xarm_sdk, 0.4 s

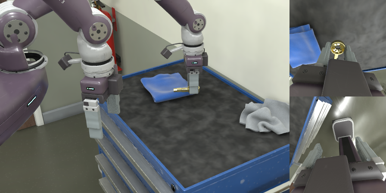R 344 64 225, 0 0 -100, 0 -100 0, 94. L 456 511 86, 0 -1 -100, 32 -95 1, 40. Camera 685 -619 708, -29 82 -49, 95 30 -6
right.set_servo_cartesian([344.2, 63.9, 225.1, 179.9, 0.1, 0.0])
right.set_gripper_position(850)
left.set_servo_cartesian([455.5, 510.7, 86.4, 179.5, 0.1, 18.4])
left.set_gripper_position(357)

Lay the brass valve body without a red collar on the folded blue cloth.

right.set_servo_cartesian([344.4, 64.2, 225.0, 179.8, 0.1, 0.0])
left.set_servo_cartesian([397.9, 589.4, 74.0, 179.9, 0.2, 18.4])
left.set_gripper_position(252)
